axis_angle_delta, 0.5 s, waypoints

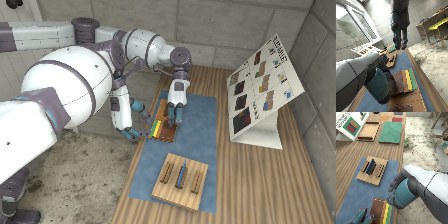R 771 58 106, 54 32 -78, -24 -82 -51, 12, tips 22 41 153, 29 73 154, 6 74 154. L 863 144 31, -3 -34 -94, -2 94 -34, 0, tips 30 -55 100, 28 -51 149, 8 -54 94. Base. Camera 817 -442 632, 3 74 -67, 100 1 5

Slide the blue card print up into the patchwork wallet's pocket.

right position: 2.5 -2.5 1.0; rotation: -0.57 0.17 0.80 21.8; thumb: 0.0 0.1 0.1; index: 0.0 0.0 0.1; middle: 0.0 0.1 0.0
left position: 0.1 0.1 -0.1; thumb: 0.0 0.0 0.0; index: 0.0 0.3 -0.1; middle: 0.0 0.0 0.0
base: 0.0 0.0 0.0
